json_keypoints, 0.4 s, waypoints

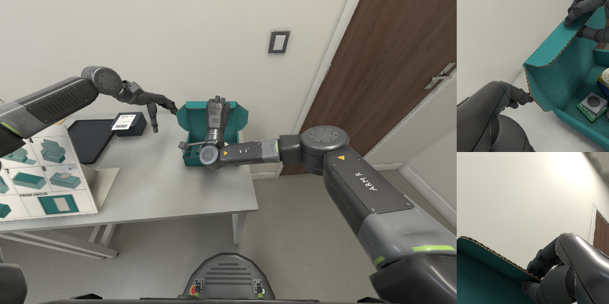R 617 59 1067, 98 -2 -21, 21 -6 98, 0, tips 15 37 124, 20 51 124, 4 52 126, -13 53 122, -28 53 109. L 576 247 1020, -5 -17 -98, -88 47 -3, 96, tips 15 13 123, 21 -101 126, 4 -106 125, -12 -107 122, -28 -104 102. Base. Camera 92 3 1382, 67 0 -75, 1 -100 0
{"right": {"points": [499.3, 61.9, 1091.7, 614.5, 59.7, 1056.8, 618.7, 58.5, 1076.3], "thumb": [15.2, 37.1, 123.9], "index": [20.4, 51.3, 124.1], "middle": [3.9, 52.3, 125.8], "ring": [-13.1, 52.9, 122.5], "little": [-27.6, 52.6, 109.1]}, "left": {"points": [582.8, 267.9, 1137.9, 525.0, 274.4, 1017.9, 627.3, 219.9, 1021.8], "thumb": [14.7, 12.5, 122.9], "index": [21.3, -101.0, 125.7], "middle": [4.1, -106.0, 125.2], "ring": [-12.2, -106.6, 121.6], "little": [-28.3, -104.3, 102.3]}, "base": [0.0, 0.0, 0.000]}

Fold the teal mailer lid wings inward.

{"right": {"points": [511.1, 61.4, 1126.2, 613.7, 59.7, 1062.7, 624.2, 58.1, 1084.5], "thumb": [15.7, 34.3, 123.9], "index": [20.7, 54.8, 124.7], "middle": [4.4, 55.5, 125.9], "ring": [-12.1, 56.1, 122.5], "little": [-27.6, 56.0, 109.1]}, "left": {"points": [583.0, 267.9, 1137.7, 525.2, 274.3, 1017.7, 627.6, 219.9, 1021.6], "thumb": [14.8, 12.0, 122.4], "index": [21.5, -105.3, 123.9], "middle": [4.1, -106.2, 125.2], "little": [-28.5, -104.6, 102.4]}}
